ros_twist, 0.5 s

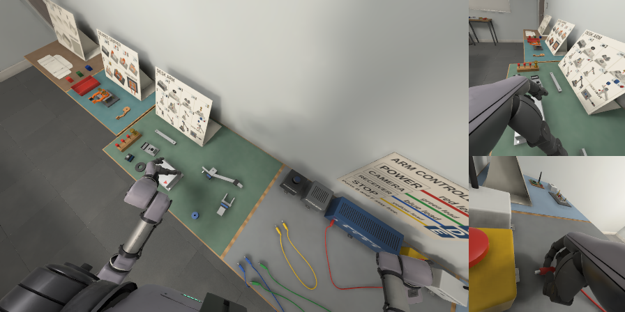R 215 -715 814, 14 -17 -97, -85 -52 -3, 0, tips 11 37 107, 21 54 109, 5 44 68, -11 40 60, -27 38 54. L 368 370 993, 54 -29 -79, -29 -95 15, 96, tips 15 12 123, 26 -105 124, 5 -106 125, -16 -106 122, -40 -102 103. Base. Head 17 66. Camera 217 18 1655, 39 12 -91, 29 -96 0

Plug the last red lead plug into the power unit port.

right_twist: {linear: {x: 0.000, y: 0.002, z: 0.028}, angular: {x: 0.00, y: 0.00, z: 0.00}}
right_gripper: {position: 0.000}
right_thumb: {thumb_x: -0.001, thumb_y: -0.018, thumb_z: 0.011}
right_index: {index_x: 0.001, index_y: 0.014, index_z: 0.013}
right_middle: {middle_x: 0.000, middle_y: 0.001, middle_z: -0.007}
right_ring: {ring_x: 0.000, ring_y: 0.002, ring_z: -0.005}
right_little: {little_x: 0.000, little_y: 0.003, little_z: -0.005}
left_twist: {linear: {x: 0.000, y: 0.000, z: 0.000}, angular: {x: 0.00, y: 0.00, z: 0.00}}
left_gripper: {position: 0.096}
left_thumb: {thumb_x: 0.000, thumb_y: 0.000, thumb_z: 0.000}
left_index: {index_x: 0.000, index_y: 0.000, index_z: 0.000}
left_middle: {middle_x: 0.000, middle_y: 0.000, middle_z: 0.000}
left_ring: {ring_x: 0.000, ring_y: 0.000, ring_z: 0.000}
left_little: {little_x: 0.000, little_y: 0.000, little_z: 0.000}
cmd_vel: {linear: {x: 0.000, y: 0.000}, angular: {z: 0.000}}
head: {pan: 0.00, tilt: 0.00}
